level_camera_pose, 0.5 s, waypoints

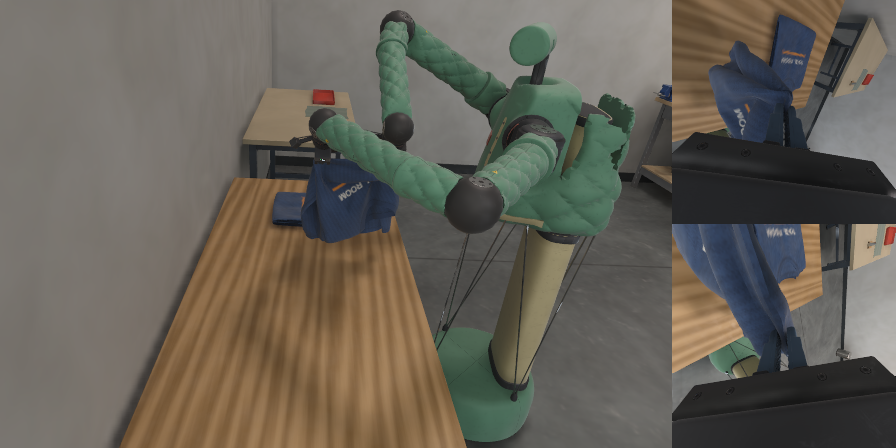R 190 512 1391, -3 73 68, -3 -68 73, 11. L -14 512 1381, -2 73 68, -3 -68 73, 4. Base. Camera 910, 3 47 88, 100 -6 0
R547628598497573568497432573011 L497628595498573568497432573004 B500500500

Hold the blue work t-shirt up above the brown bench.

R547628598497571571497429571006 L496628596498571571497429571006
